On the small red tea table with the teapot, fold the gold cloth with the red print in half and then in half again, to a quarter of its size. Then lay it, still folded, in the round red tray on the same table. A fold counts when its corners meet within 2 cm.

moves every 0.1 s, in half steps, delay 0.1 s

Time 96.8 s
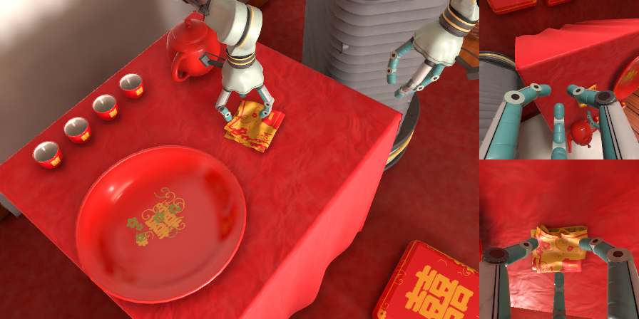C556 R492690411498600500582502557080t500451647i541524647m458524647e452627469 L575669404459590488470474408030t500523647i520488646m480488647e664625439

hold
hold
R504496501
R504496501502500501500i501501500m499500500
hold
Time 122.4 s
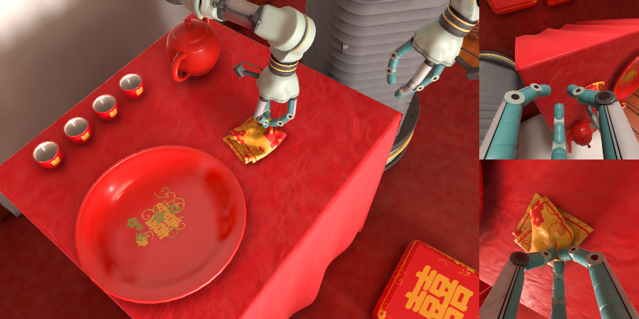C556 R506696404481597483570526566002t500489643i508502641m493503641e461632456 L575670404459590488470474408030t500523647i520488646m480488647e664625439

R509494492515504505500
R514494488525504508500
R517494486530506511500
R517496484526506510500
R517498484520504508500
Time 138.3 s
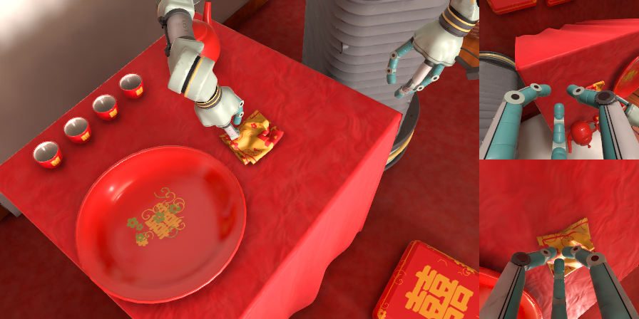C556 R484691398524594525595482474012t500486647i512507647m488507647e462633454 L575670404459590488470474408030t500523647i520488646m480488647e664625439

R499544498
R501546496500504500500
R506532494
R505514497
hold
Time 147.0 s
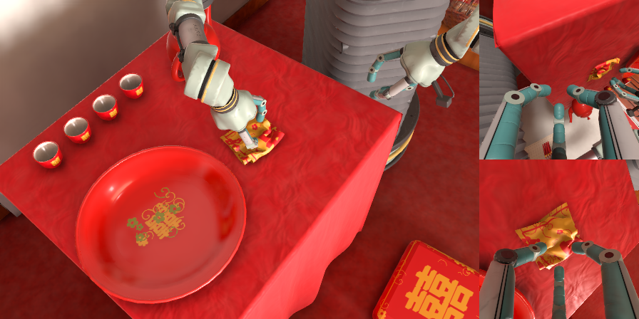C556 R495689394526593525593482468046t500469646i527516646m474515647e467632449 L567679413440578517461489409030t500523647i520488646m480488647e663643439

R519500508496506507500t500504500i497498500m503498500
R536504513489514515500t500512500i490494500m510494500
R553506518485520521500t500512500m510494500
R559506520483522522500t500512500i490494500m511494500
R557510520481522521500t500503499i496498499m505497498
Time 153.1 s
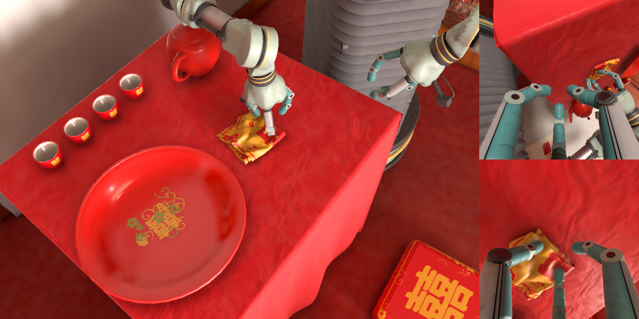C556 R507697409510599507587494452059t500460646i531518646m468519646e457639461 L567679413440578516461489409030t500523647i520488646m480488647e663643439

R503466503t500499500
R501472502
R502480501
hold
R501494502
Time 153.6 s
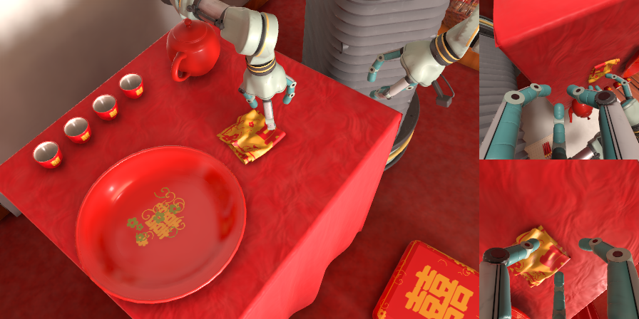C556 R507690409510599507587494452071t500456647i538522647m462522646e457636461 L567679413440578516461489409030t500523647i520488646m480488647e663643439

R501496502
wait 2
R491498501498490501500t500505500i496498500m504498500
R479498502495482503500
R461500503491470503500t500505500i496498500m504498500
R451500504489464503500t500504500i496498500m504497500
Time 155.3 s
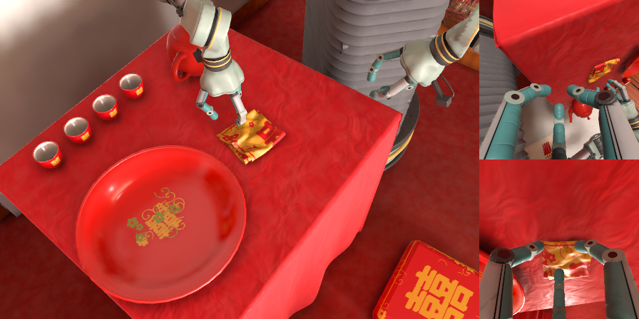C556 R482691409506600493599495516056t500465647i531518647m469518646e448633477 L567679413440578516461489409030t500523647i520488646m480488647e663643439

hold
hold
R504504499t500495500i504502500m496502500
R507510498
R510518495500502500500
R512522493
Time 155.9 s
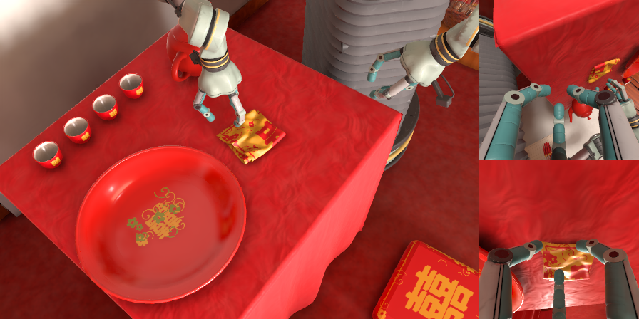C556 R482693409506600493598496518063t500460647i534520647m466520646e448634476 L567679413440578516461489409030t500523647i520488646m480488647e663643439

R513526491
R512526493
R510522495
R507516496
R505508497498500499500
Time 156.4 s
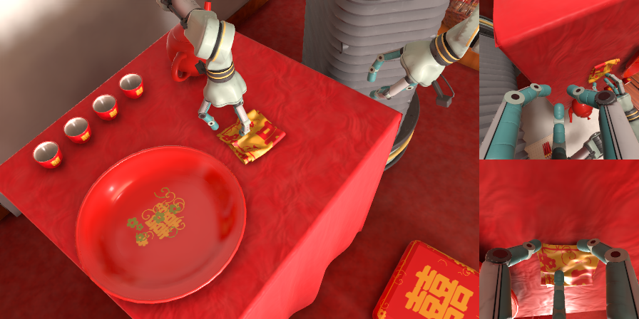C556 R484698407506600493598496517065t500460647i535520646m465520646e449636474 L567679413440578516461489409030t500523647i520488646m480488647e663643439

hold
R501498502
hold
hold
R502500501
R502504501
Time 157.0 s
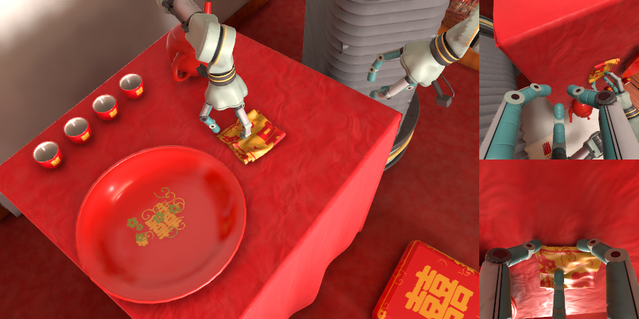C556 R484700406506600493598495517065t500460647i535520646m465520646e449636474 L567679413440578516461489409030t500523647i520488646m480488647e663643439

R502510501
R504510501
R504508501
hold
hold
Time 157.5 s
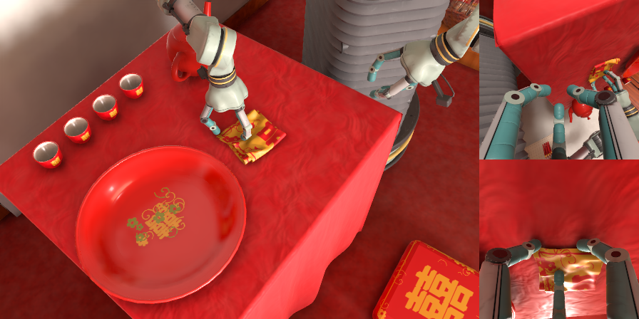C556 R484701406506600493598495517065t500459647i535520646m465520646e450637474 L567679413440578516461489409030t500523647i520488646m480488647e663643439

L500498500502500501500
R502504501i500501501
R502504499
R505502497t500504499i496498500m505497499 L501498502
R506502495t500513497i484492496m516491496
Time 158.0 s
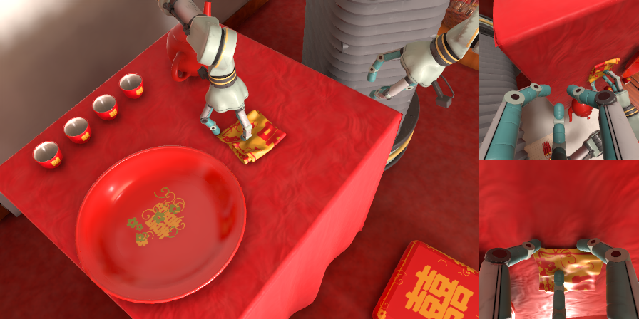C556 R484701406506600493598495517065t500459646i535520646m465520646e450637473 L567679413440578517461490408030t500523647i520488646m480488647e662643439

R506502495t500521494i474486491m525486491
R506500495t500521493i473485489m525485489
R507498498t500515496i482490493m517490493
R507498498t500505501i496498501m504498501
R507500498t500499502i501502503m499501503
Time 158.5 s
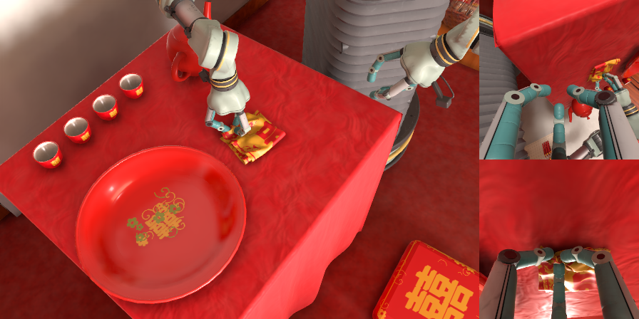C556 R485702405506600493598495517007t500485640i509504638m491504638e450638472 L567679413440578517461490408030t500523647i520488646m480488647e662643439

R505500497t500492504i508506505m492506505
R506498495t500490504i513508506m487508506
R506498495t500489504i514508506m486509506
R506500495t500478504i492496502m509495501
R507504498t500491500i468483492m535479489
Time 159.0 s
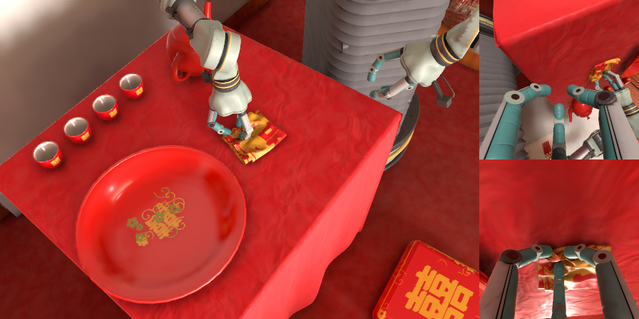C556 R486702403506600492598495517029t500476644i517509643m479512646e451638471 L567679413440578517461490408030t500523647i520488646m480488647e662643439

R507506498t500499498i465481488m539477485
R505506497m528484486
R499508496t500503500i476492488m525491487
R497506495t500498501i480497491m520496490
R498506493t500499501i483500492m518498491
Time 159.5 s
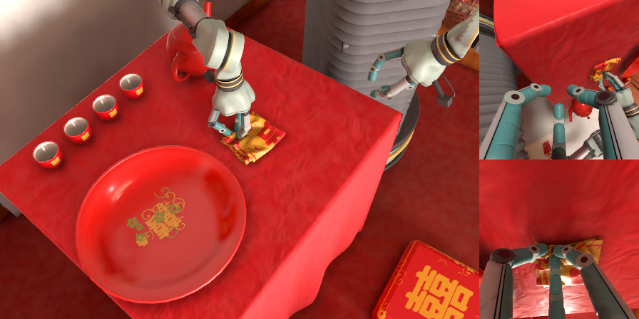C556 R488701403506600493598495517015t500471643i507495647m492496648e452638470 L567679413440578517461490408030t500523647i520488646m480488647e662643439

R500506494t500503502i493506496m507504495
R502506494t500510502i504512499m497510498
R504504495t500512502i507513500m492512499
R505500497t500502501i498505501m503503500
Rt500505500i500503501m501502500
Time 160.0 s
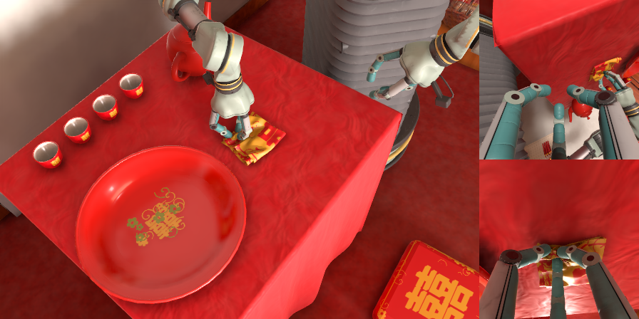C556 R487701401506600492599496517013t500478646i510503646m490504646e452638469 L566680413440578517461490408030t500523647i520488646m480488647e662643438

R505502504t500504499i496500499m504498498
Rt500512496i489495493m511494493
R503502503t500517492i481491487m519489487
R504502501t500519490i477489483m523488483
Rt500514493i479491486m521490485
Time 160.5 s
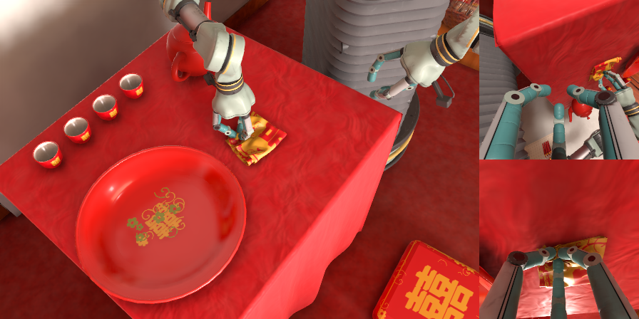C556 R488702401506600492598496517004t500487644i508502645m492503645e452638468 L567679413440578517461490408030t500523647i520488646m480488647e662643439

R503502503t500512493i480492487m520491486
R501502502t500511494i481492488m519491487
Ri482493488m518492488
R501504502t500510495i482493489
Rm518492489
Rt500514492i478490485m522489484
Rt500515491i477490483m523489483
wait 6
R501492502
R501486502
R504478501
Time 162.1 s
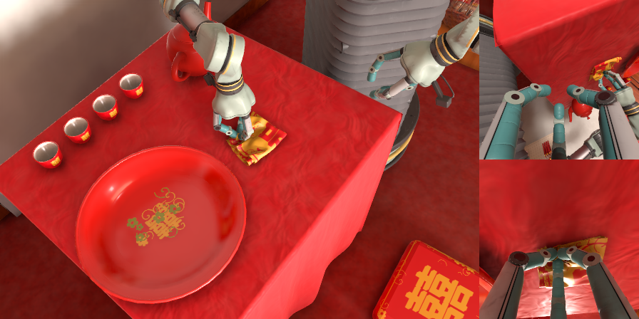C556 R488702401506600492598495517003t500488644i507501644m492502645e452638468 L567679413440578517461490408030t500523647i520488646m480488647e662643439

R503474503
R503472503
R501474502
hold
hold
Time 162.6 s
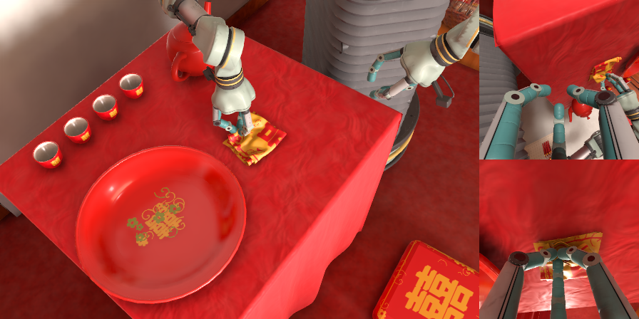C556 R488697401506600492598495517003t500488644i507501644m492502645e452636468 L567679413440578517461490408030t500523647i520488646m480488647e662643439

hold
R506490495
R512484489
R520478481
R526476477
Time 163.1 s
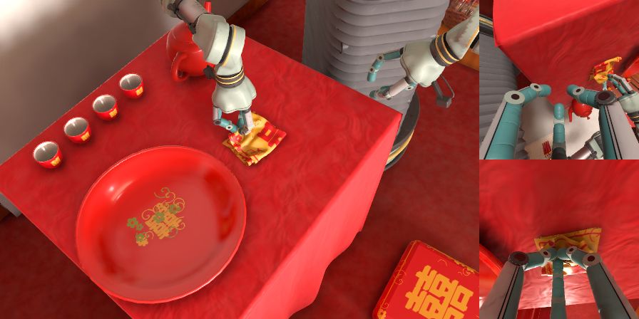C556 R490695399506600493598495517003t500488644i507501644m492502645e453636466 L567679413440578517461490408030t500523647i520488646m480488647e662643439

R529478473
R530484471
R532492470
R532496470
R529498475
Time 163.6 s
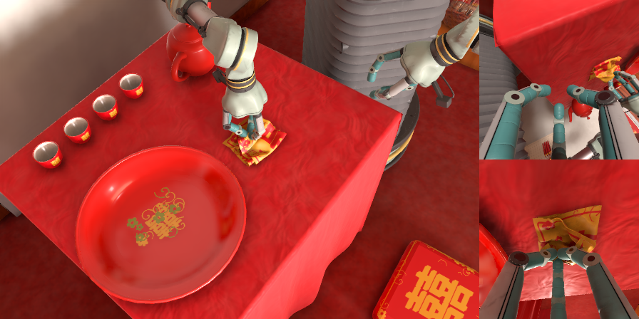C556 R496692393506600493598495517003t500488644i507501644m492502645e459635459 L567679413440578517461490408030t500523647i520488646m480488647e662643439

R522498484
R513496491
hold
R502496501
hold
hold
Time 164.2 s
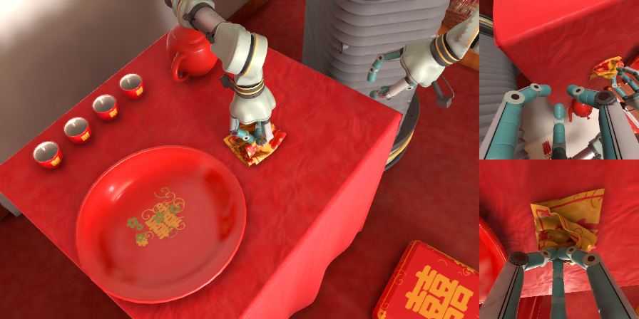C556 R499692390506600493598495517003t500488644i507501644m492502645e461635456 L567679413440578517461490408030t500523647i520488646m480488647e662643439

R495496511502498501500
R488494519501494502500
R478494531503490503500
R474496536503488503500
R469500539505488504500
R469506539505488506500
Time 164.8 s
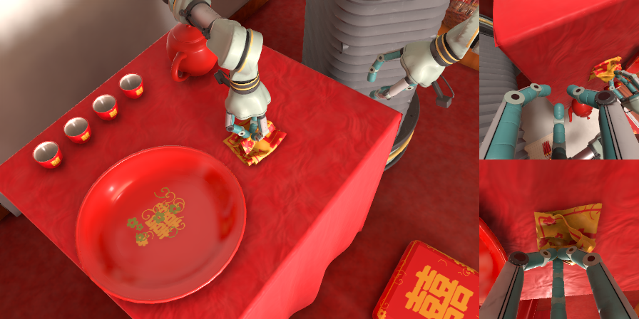C556 R496692394505600494598496522003t500488644i507501644m492502645e458635459 L567679413440578517461490408030t500523647i520488646m480488647e662643439

R472514537505488506500
R474518536505488504500
R478518531503490503500
R482512524503492503500
R491506514
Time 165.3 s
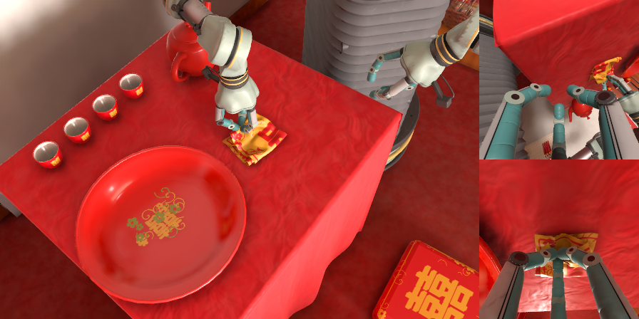C556 R489695402502600498595498530003t500488644i507501644m492502645e454635465 L567679413440578517461490408030t500523647i520488646m480488647e662643439

hold
hold
hold
R504500501
R506506500498500499500
R509514497
